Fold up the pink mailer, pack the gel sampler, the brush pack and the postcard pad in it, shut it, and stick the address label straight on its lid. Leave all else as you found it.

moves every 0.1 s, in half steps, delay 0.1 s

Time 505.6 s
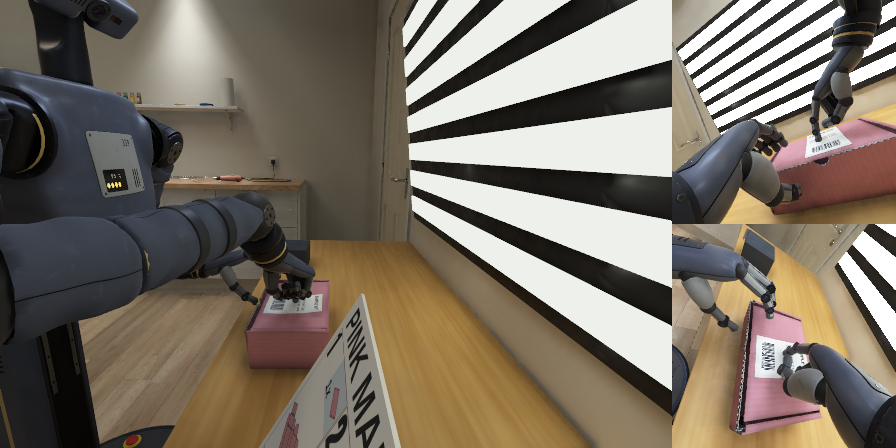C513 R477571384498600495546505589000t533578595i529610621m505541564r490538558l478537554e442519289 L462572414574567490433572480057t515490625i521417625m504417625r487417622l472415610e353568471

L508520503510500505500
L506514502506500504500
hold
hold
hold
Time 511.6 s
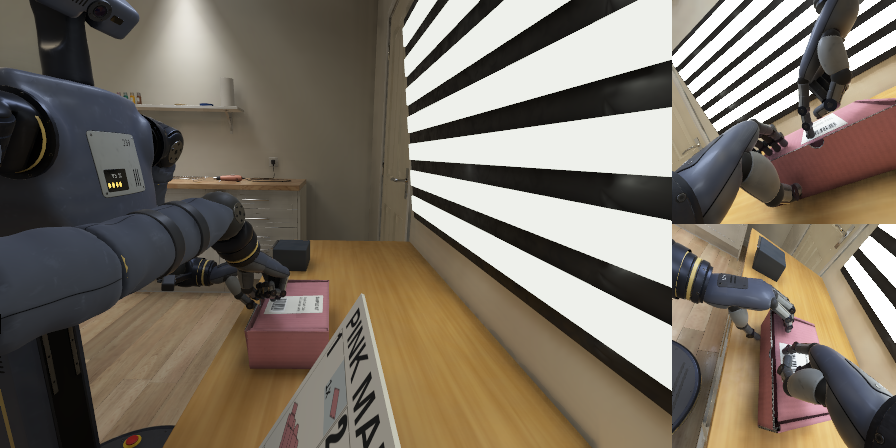C513 R465571385497600495546506588000t533578595i532612620m505541564r490538558l478537554e439521287 L463577415573568495432572485057t515490625i521417625m504417625r488417622l472415610e356568473

R506512477i496487504
R517512487i496486504
R526512492i495486504
R531512492i495486504 Lm500513498
R533514492
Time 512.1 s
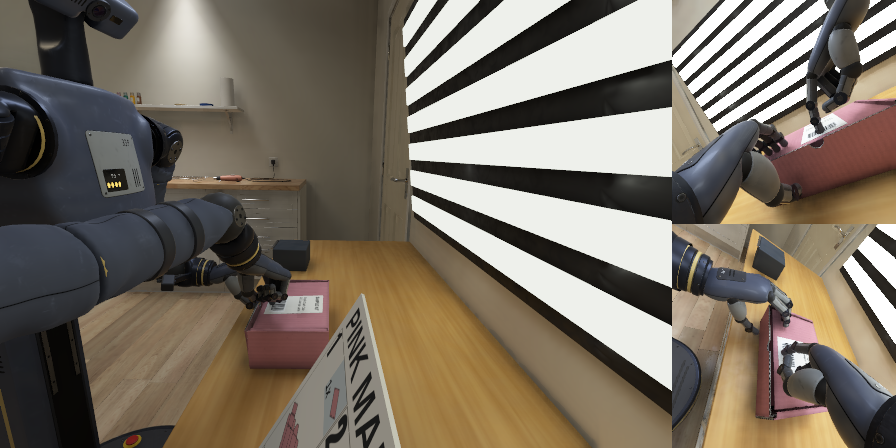C513 R467571382497600495545506589000t533578595i533608621m505541564r490538558l478537554e437520285 L463577415573568495432572485057t515490625i521417625m504418624r488417622l472415610e356568473

R534514494i494490503
R534514494i493492502
R534514494 Lm500513498
R534514494i493496501
R534514494i493498501 Lm500512498
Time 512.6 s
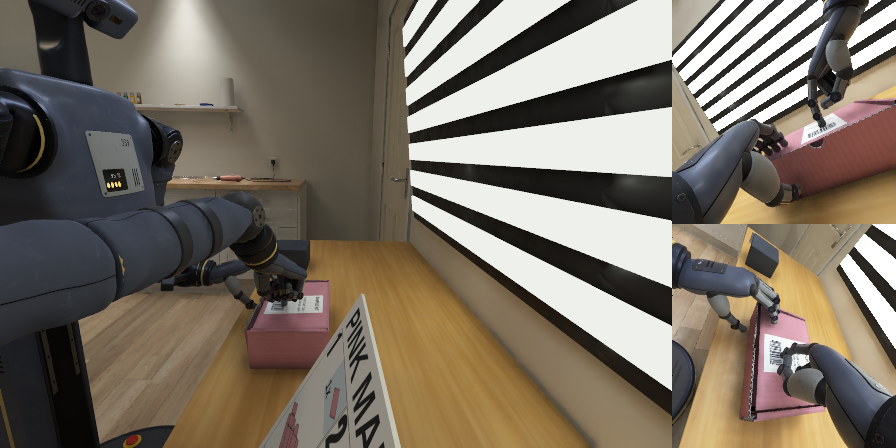C513 R474570382497600496545505589000t533578595i532602623m505541564r490538558l478537554e439519287 L463577415573568495432572485057t515490625i521417625m504418625r488417622l472415610e356568473

R533514490i493500501
R531512486i493501500
R531512482i493500500 Lm500512499
R529512482i494499500
R529512480i496498501 Lm500511499
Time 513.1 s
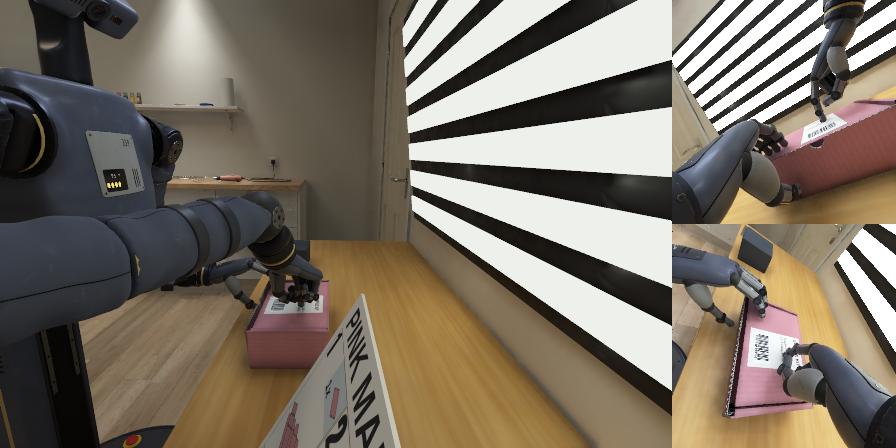C513 R482570380497600495545506589000t533578595i526608622m505541564r490538558l478537554e441518288 L463577415573568495432572485057t515490625i521417625m504418625r488417622l472415610e356568473

R529512480
R531512480i497497501
R529510480i498496502
R517512483
R497512490 Lm500510498
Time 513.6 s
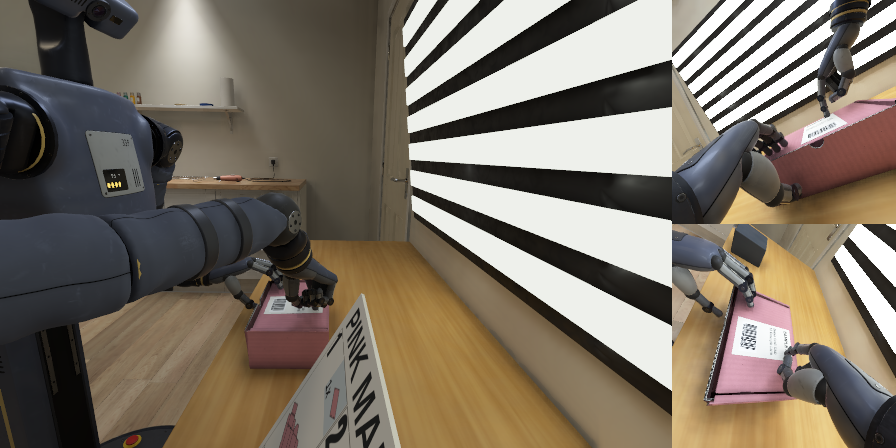C513 R487570376497600494545507589000t533578595i526611621m505541564r490538558l478537554e441517287 L463577415573568495432572485057t515490625i521417625m504418625r488417622l472415610e356568473

R481512493i499495502
R476510496i499494502
R472512496
R472512498i501492503 Lm500509499
R472512498i503490503 L502510500
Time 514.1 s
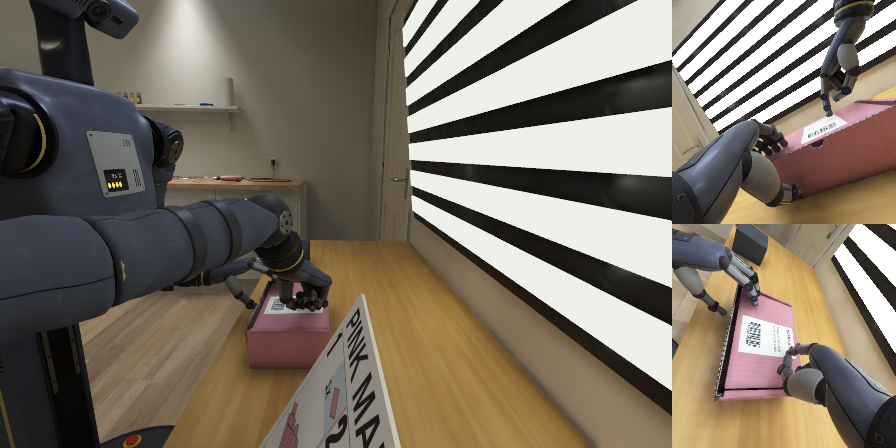C513 R484570375497600494547507588000t533578595i523614620m505541564r490538558l478537554e438517285 L463577415573568495432572485057t515490625i521417625m504418625r488417622l472415610e356568473

R472512498i504490503
R470512496i504489503
R470512496i504489503 Lm501508499
R470512498
R472512498i504489503
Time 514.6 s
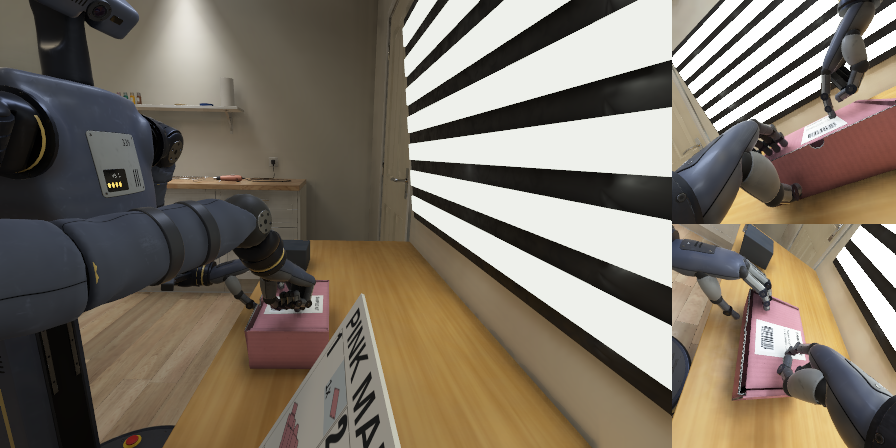C513 R477570375498600494547506588000t533578595i525611620m505541564r490538558l478537554e435518283 L463577415573568495432572485057t515490625i521417625m504418625r488417622l472415610e356568473

R472512496i505491503 Lm500507500
R470512496i505491503
R472512496
R472512498i503492503
R472512498i502491503 Lm500507500
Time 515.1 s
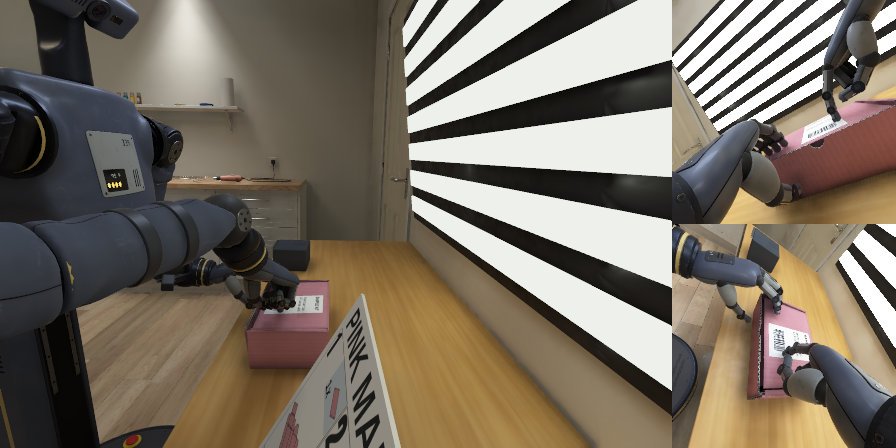C513 R469570375498600494547506588000t533578595i530608621m505541564r490538558l478537554e432518281 L463577415573568496432572485057t515490625i521417625m504418625r488417622l472415610e355568472

R470512498i502492503
R476512498i501493502 Lm500506500
hold
Ri501494502
Ri500494502
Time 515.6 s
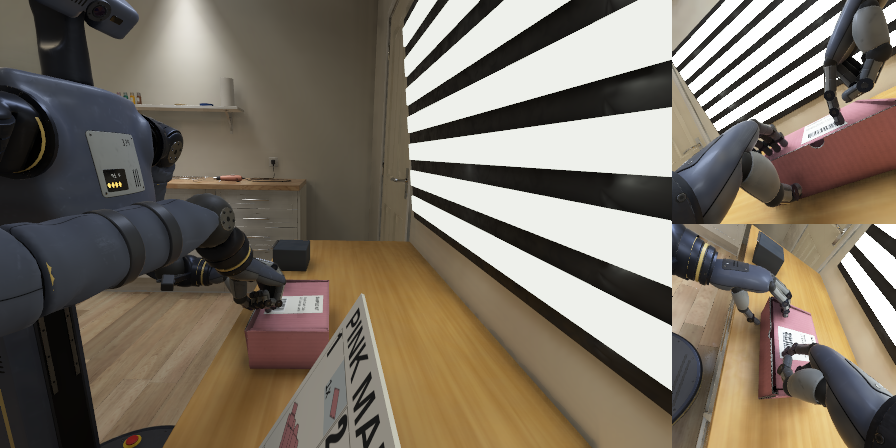C513 R465571375498600494547506588000t533578595i530608622m505541564r490538558l478537554e431518280 L463577415573568496432572485057t515490625i521417625m504418625r488417622l472415610e355568472

R502500500500500500500i500495502
R500494500496500502500 Lm500505500
R498484498492498505500i500496501
R498472498i499502499
R498460498i499506498
R494452498i499507498
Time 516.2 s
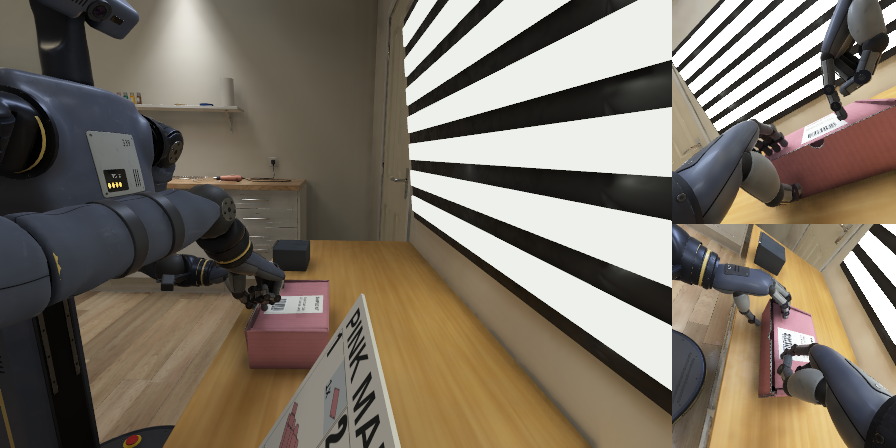C513 R464567374496600492546509588000t533578595i530603624m505541564r490538558l478537554e432517280 L463577415573568496432572485057t515490625i521417625m504418625r488417622l472415610e355568472

R486448497 Lm500504500
R480448495
R473450494
R471454492
R469456490
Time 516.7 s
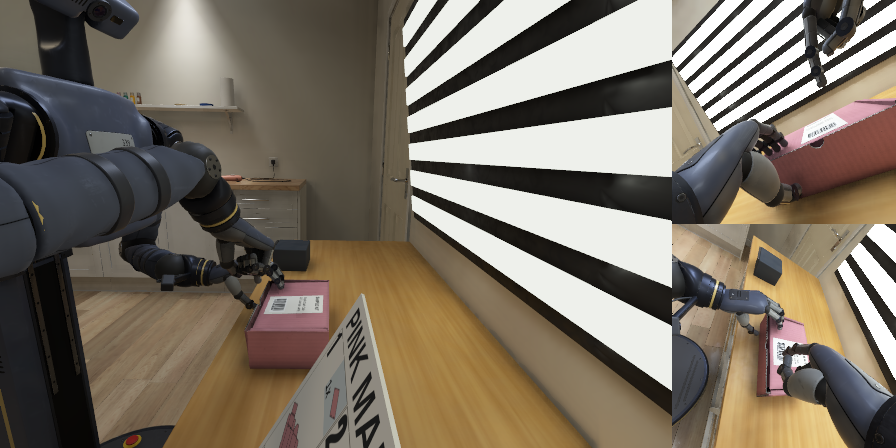C513 R459553373496600492546509588000t533578595i529610622m505541564r490538558l478537554e432511278 L463577415573568496432572485057t515490625i521417625m504418625r488417622l472415610e355568472

R469458490
R471466490 L502510500
R483480493 Lm500504500
R494494496
hold
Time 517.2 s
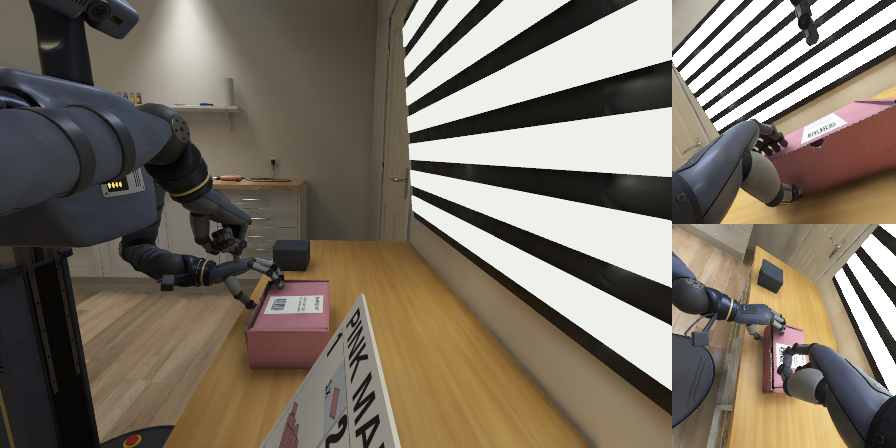C513 R452543371496600492546509588000t533578595i529610622m505541564r490538558l478537554e430506275 L463577415573568495432572485057t515490625i521417625m504417625r488417622l472415610e355568472

L502510500
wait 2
Lm500504501
R504502502
L504510500
hold
Lm500505500
hold
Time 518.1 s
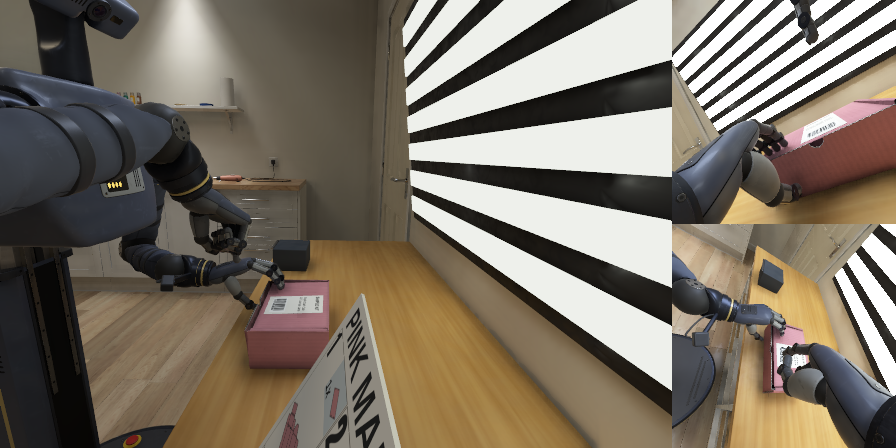C513 R452544371496600492546509588000t533578595i529610622m505541564r490538558l478537554e430506275 L463577415573568495432572485058t515490625i521417625m504416625r488417622l472415610e355568472

L502498500500500502500t500505500i500494500m499499500r500494500l500495499
L502490500t500513500i500486500m499489501r500486500l500488496
L502482500498502504500t500521499i500479499m499477500r500480500l500483493
L498474502t500518498i500483498m501479499l500486494
L494468502i500491499r500491500
L492468507r500495500
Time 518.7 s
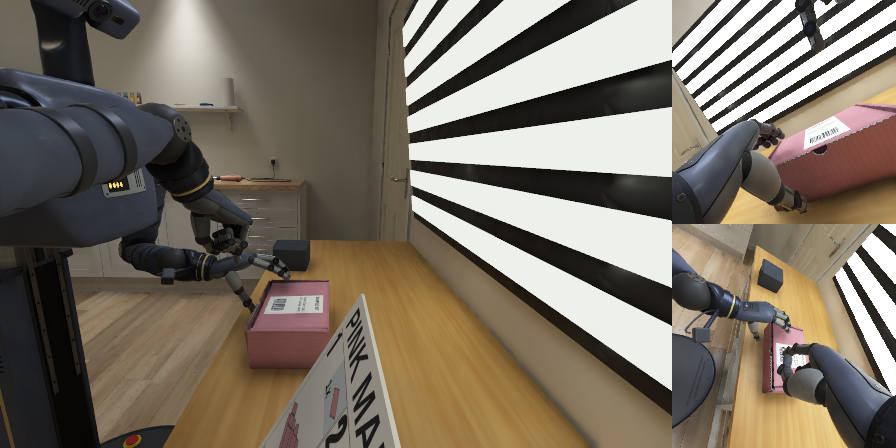C513 R452544371496600492546509588000t533578595i529610622m505541564r490538558l478537554e430506275 L463574415572570495431570485096t515509624i521397625m503397626r488398622l472398604e355568472

L491472509m500499500
L492484507
hold
hold
hold
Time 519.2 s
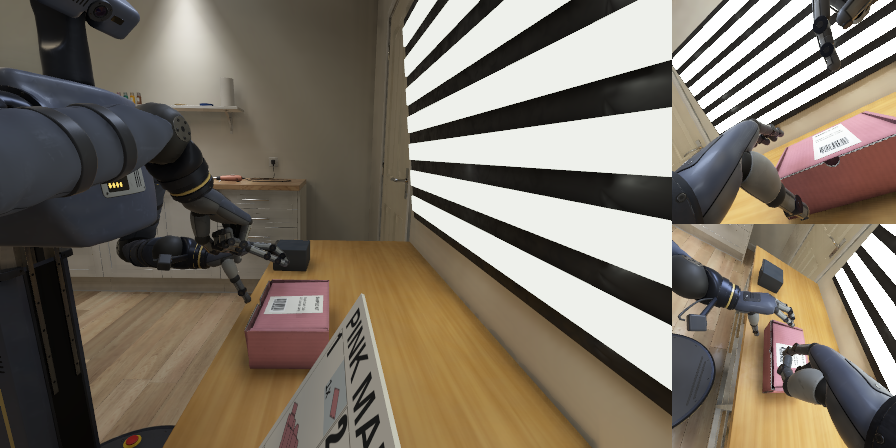C513 R452544371496600492546509588000t533578595i529610622m505541564r490538558l478537554e430506275 L461568417572570495430570485096t515512623i521394624m504393625r488393622l472396602e354568472

hold
hold
L500498500
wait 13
B499500500
B491500500
B477500500
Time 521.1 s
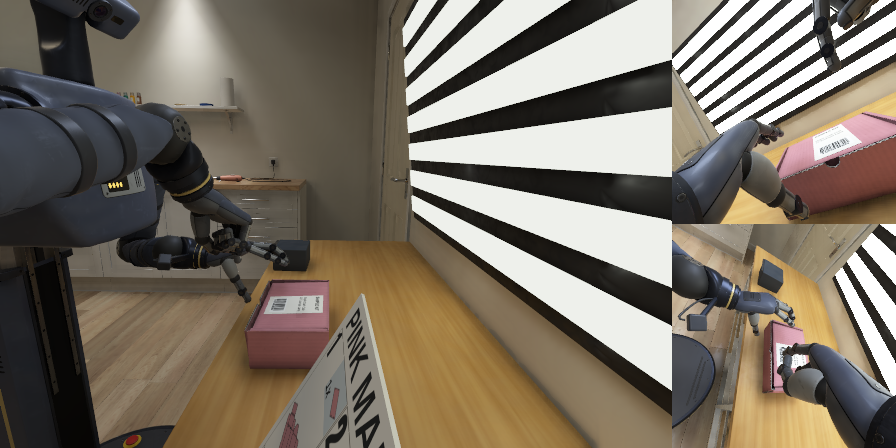C513 R452544371496600492546509588000t533578595i529610622m505541564r490538558l478537554e429506275 L461568417572570495430570485096t515512623i521394624m504393625r488393622l472396602e354568472

B463500500
B452500501
B445500501
B445500500
L500500500 B451500500
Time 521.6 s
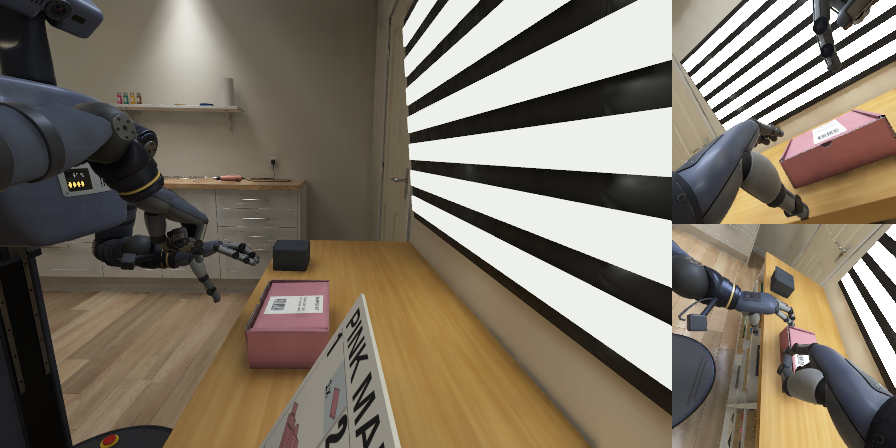C513 R428544371496600492546509588000t533578595i529610622m505541564r490538558l478537554e403506275 L437568417572570495431570485096t515512623i521394624m504393625r488393622l472396602e327568472

B461500500
B475500500
hold
hold
hold
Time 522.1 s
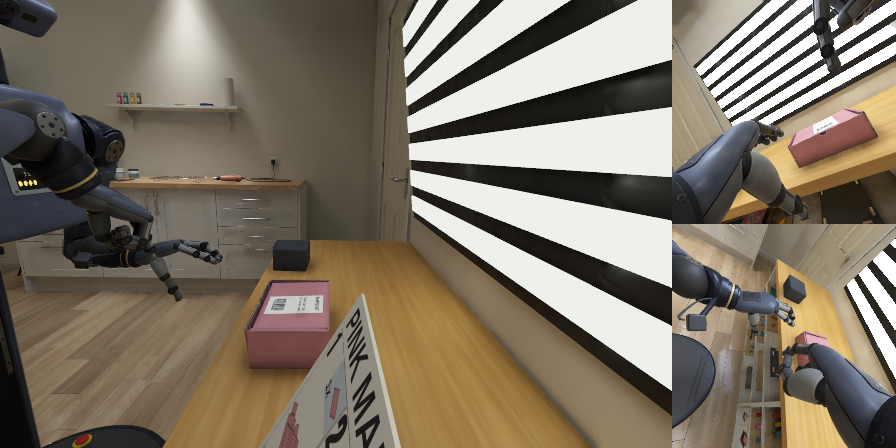C513 R413543371496600492546509588000t533578595i529610622m505541564r490538558l478537554e391506275 L422568416572569495431571485096t515512623i521395624m504393625r488393622l472396602e315568472

hold
hold
hold
hold
hold
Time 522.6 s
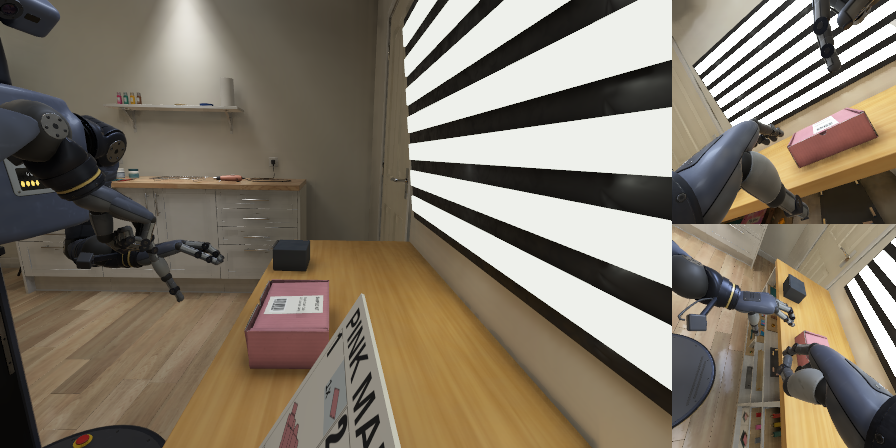C513 R414544371496600492546509588000t533578595i529610622m505541564r490538558l478537554e392506275 L423568416572570495431570485096t515512623i521395624m504393625r488393622l472396602e316568472

hold
Rt500496505i499500500m500499502r500500501
Rt498477521i497499501m500499519r500497509l501499503
Rt492449531i494497502m499519548r499504539l501496520
Rt486426524i494496502m499549556r497537560l499514547
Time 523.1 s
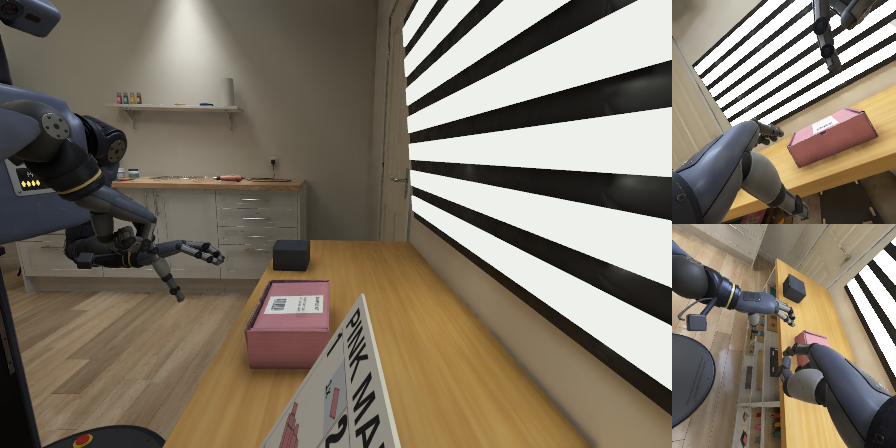C513 R414544371496600492546509588000t533573601i528610622m505539569r490537560l478537555e392506275 L423568416572570495431570485096t515512623i521395624m504393625r488393622l472396602e316568472

Rt486437511i495497502m499560541r497570551l493551550
Rt489456499m499544515r498565525l493567528
Rt494478496m500524501r500532504l496554502
Rm500512499r500512498l500520495
Rl500507497
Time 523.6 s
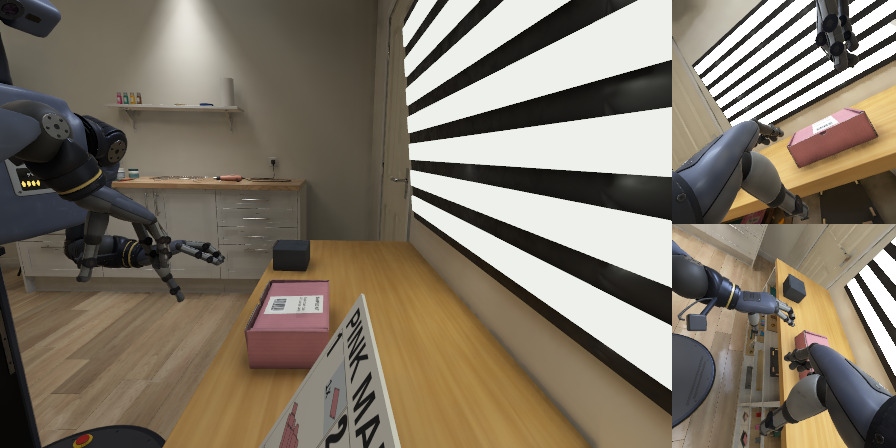C513 R414544371496600492546509588096t516490624i521604625m504601626r487602623l472599605e392506275 L423568416572570495430570485096t515512623i521395624m504393625r488393622l472396602e316568472

Rl499504498
hold
hold
Rl500501499
hold
hold
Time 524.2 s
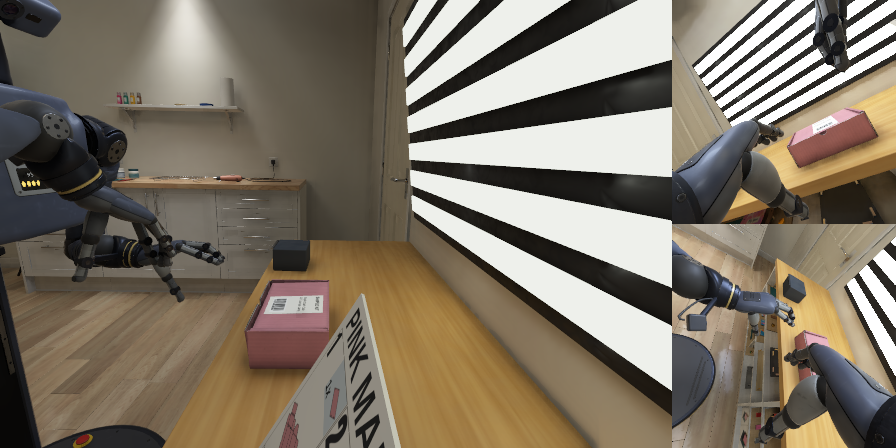C513 R414544371496600492546509588096t515488623i521604625m504606626r487606622l472603603e392506275 L423568416572570495430570485096t515512623i521395624m504393625r488393622l472396602e316568472

hold
hold
hold
hold
hold
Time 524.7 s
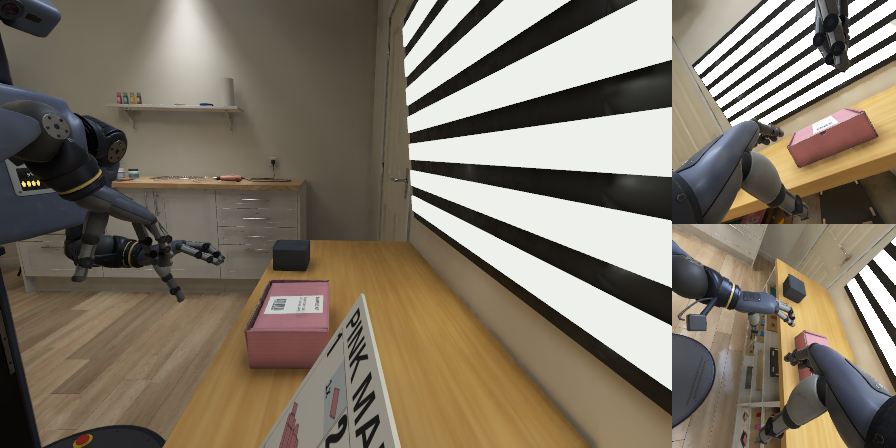C513 R414544371496600492546509588096t515488623i521604625m504606626r487606622l472601604e392506275 L423568416572570495430570485096t515512623i521395624m504393625r488393622l472396602e316568472

hold
hold
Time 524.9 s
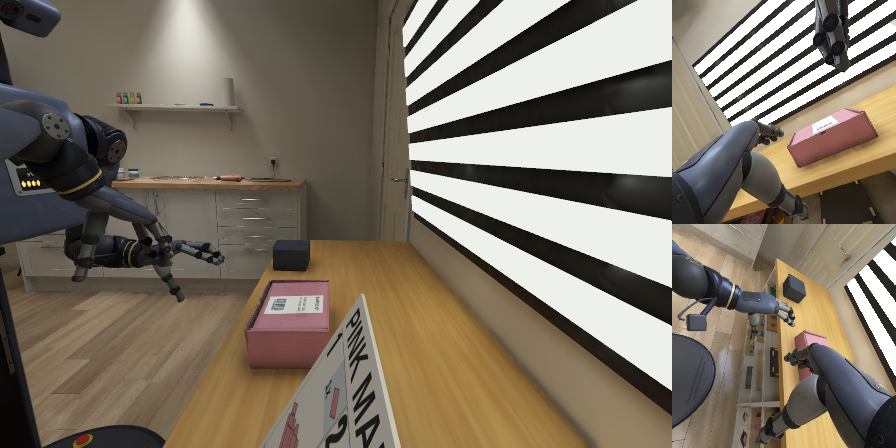C513 R414544371496600492546509588096t515488623i521604625m504606626r487606622l472601604e392506275 L423568416572570495430570485096t515512623i521395624m504393625r488393622l472396602e316568472

hold
hold
hold
hold
hold
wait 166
done
